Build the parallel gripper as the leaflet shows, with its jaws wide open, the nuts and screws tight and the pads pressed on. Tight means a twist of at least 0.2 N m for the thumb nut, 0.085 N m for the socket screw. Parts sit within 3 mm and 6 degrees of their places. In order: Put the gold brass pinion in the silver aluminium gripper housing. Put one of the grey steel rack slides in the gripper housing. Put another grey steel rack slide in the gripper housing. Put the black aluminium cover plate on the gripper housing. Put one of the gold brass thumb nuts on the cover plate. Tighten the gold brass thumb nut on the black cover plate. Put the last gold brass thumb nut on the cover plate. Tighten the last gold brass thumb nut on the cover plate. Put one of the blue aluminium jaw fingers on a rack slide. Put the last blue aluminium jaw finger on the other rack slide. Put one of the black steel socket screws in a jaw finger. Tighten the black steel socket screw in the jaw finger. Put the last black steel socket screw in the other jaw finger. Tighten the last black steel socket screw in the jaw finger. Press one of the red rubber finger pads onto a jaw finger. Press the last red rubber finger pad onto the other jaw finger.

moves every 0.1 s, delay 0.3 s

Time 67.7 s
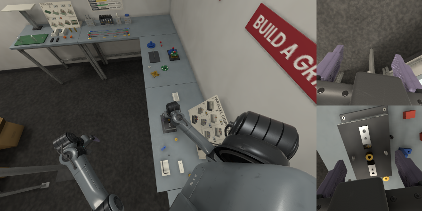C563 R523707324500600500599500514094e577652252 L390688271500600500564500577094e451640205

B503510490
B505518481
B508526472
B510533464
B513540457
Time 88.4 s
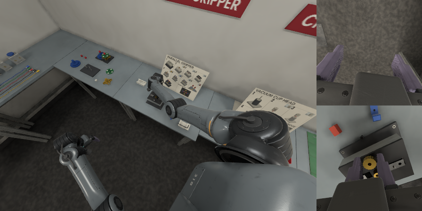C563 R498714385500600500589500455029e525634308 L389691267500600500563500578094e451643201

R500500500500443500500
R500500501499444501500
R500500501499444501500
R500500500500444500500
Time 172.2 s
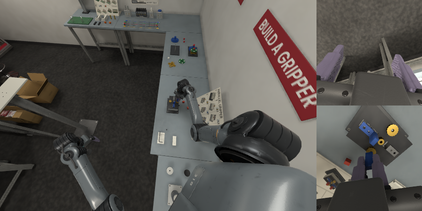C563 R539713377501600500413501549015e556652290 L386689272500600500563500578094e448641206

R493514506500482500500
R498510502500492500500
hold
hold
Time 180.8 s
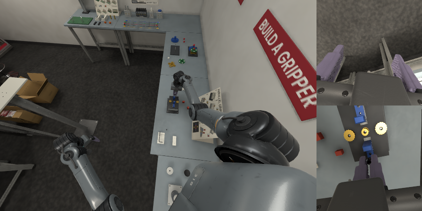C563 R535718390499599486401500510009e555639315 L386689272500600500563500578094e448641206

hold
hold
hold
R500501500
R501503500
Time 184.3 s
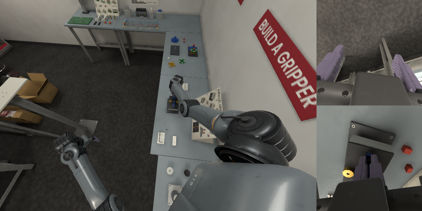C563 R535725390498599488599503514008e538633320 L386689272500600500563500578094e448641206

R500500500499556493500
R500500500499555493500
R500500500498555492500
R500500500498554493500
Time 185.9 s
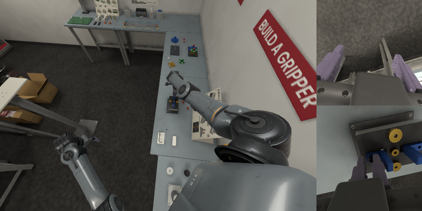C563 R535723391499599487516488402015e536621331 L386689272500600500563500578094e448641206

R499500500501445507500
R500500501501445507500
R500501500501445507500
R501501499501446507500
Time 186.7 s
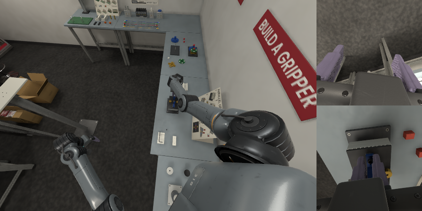C563 R535723391499599487599503517015e539633320 L386689272500600500563500578094e448641206

R500500501501446508500
R500500501501445508500
R500500500501446507500
R500500500501446507500
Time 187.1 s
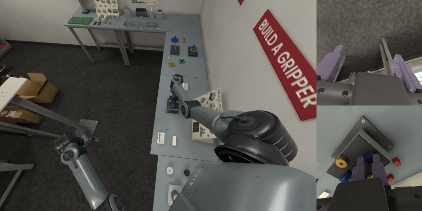C563 R535723391499599487552511585015e545639315 L386689272500600500563500578094e448641206

R500500499501446507500
R501500498501447507500e507503498
R500504497500455507500
R499506498500465505485
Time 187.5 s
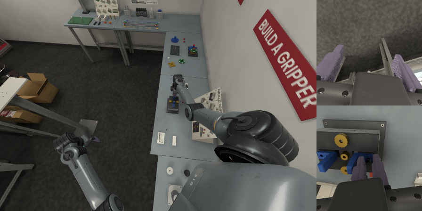C563 R535723391499599487470512595015e550640313 L386689272500600500563500578094e448641206

R500504500500481503500
hold
hold
R499500499501500500500
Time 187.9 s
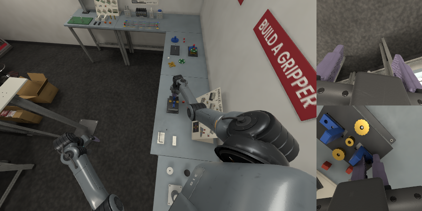C563 R535725390499599487420507560015e552640314 L386689272500600500563500578094e448641206

hold
hold
hold
R500500500499514498500
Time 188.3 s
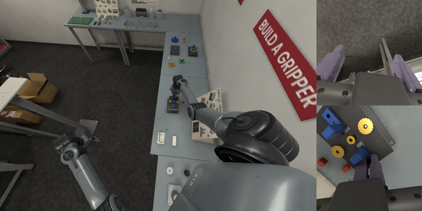C563 R535725390498599488419506558009e552641314 L386689272500600500563500578094e448641206

R500500500499530496500
R500500500499543494500
R500501500499551493500
R499501500499555492500
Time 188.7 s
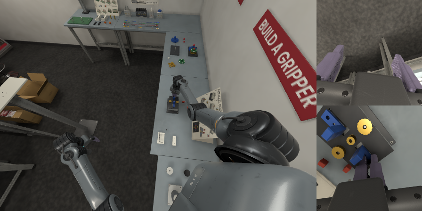C563 R535725390498599487434509575008e551641313 L386689272500600500563500578094e448641206

R499501500499556492500
R500501500499555493500
R499501500499555493500e485491509
R499501500499556492500
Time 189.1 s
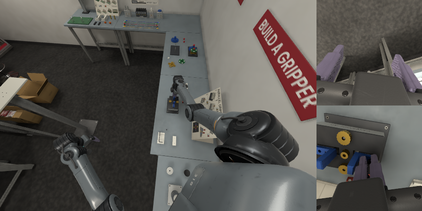C563 R535725391499599487511513599008e547640313 L386689272500600500563500578094e448641206

R499501500499555493500
R499501500499555493500
R500500500499555493500
R500500500499555493500
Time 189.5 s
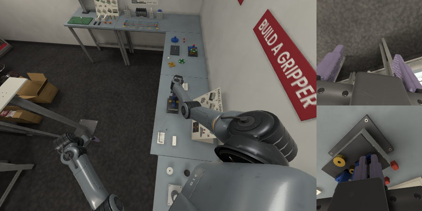C563 R535725391499599487576509565008e541636317 L386689272500600500563500578094e448641206

R500500500499556493500
R500500500499555492500
R500500500499555492500
R500500500499555493500
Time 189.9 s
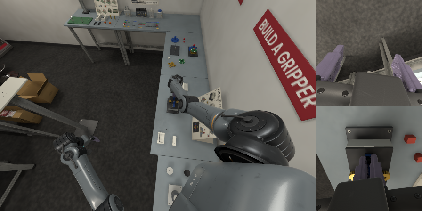C563 R535725390498599487599500486008e537629324 L386689272500600500563500578094e448641206

R500500500499555493500
R500500500499556492500
R500500500499556492500
R500500500499555493500
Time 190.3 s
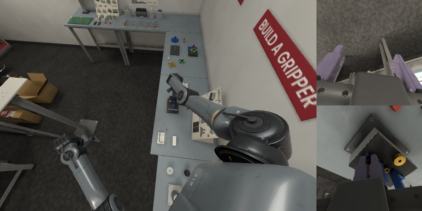C563 R535725390498599487545489411008e536623329 L386689272500600500563500578094e448641206

R500500500499556493500e503495505
R500500500499556493500e501499501
R500500500499554493500e500500500
R500500499499546494500
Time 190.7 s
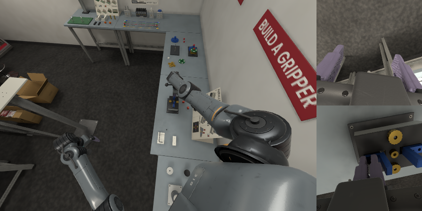C563 R535725390498599487472487405008e538619333 L386689272500600500563500578094e448641206

R500500500499535495510e499501499
R500500500499520497507
hold
hold
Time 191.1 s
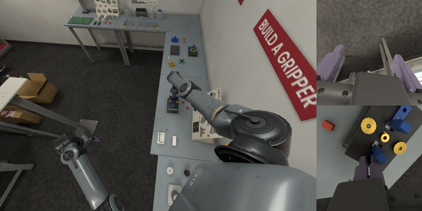C563 R535725390498599487414492450008e538619333 L386689272500600500563500578094e448641206

R500500500501497501500
R500497502501486502500
R500495503500472503500
R501495503500458505500
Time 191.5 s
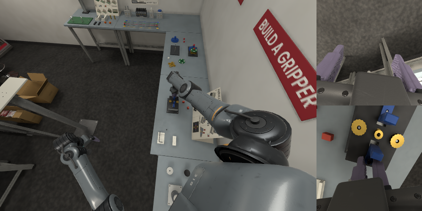C563 R535725390499599487409493460015e537620332 L386689272500600500563500578094e448641206

R501498501501449507500
R499501499501445508500
R499501500501444507500
R500500500501444507500
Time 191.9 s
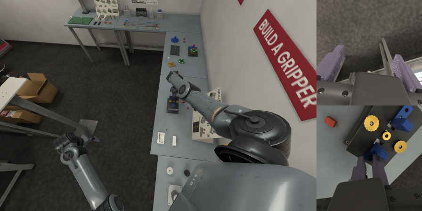C563 R535723391499599487448488415015e536622330 L386689272500600500563500578094e448641206

R500500500500445507500e504517485
R500500500500445507500
R500500499501444508500
R500500500501444508500
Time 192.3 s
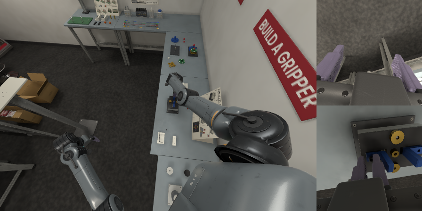C563 R535723392499599487531488406015e537628325 L386689272500600500563500578094e448641206

R501501500501445507500
R500501500501445508500
R500500500500445508500
R500500500501445507500
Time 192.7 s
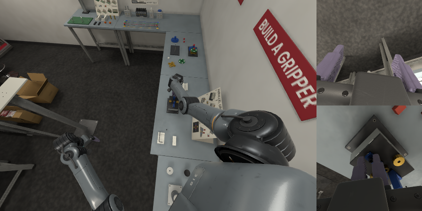C563 R535723391499599487588495453015e541635318 L386689272500600500563500578094e448641206

R500500501501445508500
R500501499500445508500
R501500501501445508500
R500500500501445508500
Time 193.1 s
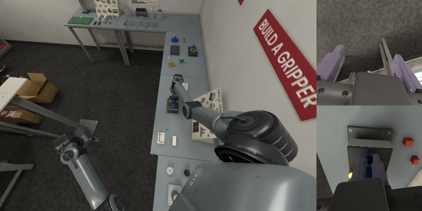C563 R535724391499599487589507545015e546639314 L386689272500600500563500578094e448641206

R500500500501445508500
R500500500501445508500
R500500500501445507500
R499500499501445507500
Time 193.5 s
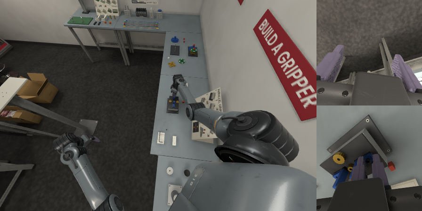C563 R535724391499599487534513593015e551640315 L386689272500600500563500578094e448641206

R500500498500447508500e508494508
R500502498500455507500
R499505498500465505485
R500504499500481503500
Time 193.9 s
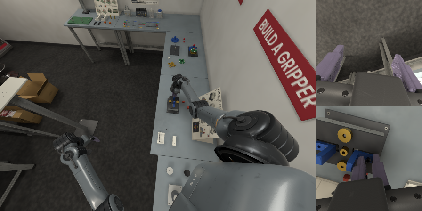C563 R535724391499599487452511587015e556638318 L386689272500600500563500578094e448641206

R500501500500494501500
hold
hold
hold
